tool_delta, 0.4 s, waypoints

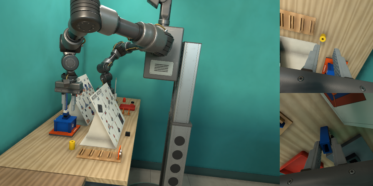R -212 487 1672, 10 98 18, -87 0 50, 22. L -294 317 926, 0 100 0, -100 0 4, 28. Base. Camera 546, 2 23 97, 99 -10 0

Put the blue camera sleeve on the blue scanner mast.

R499500495500500500478 B500500500
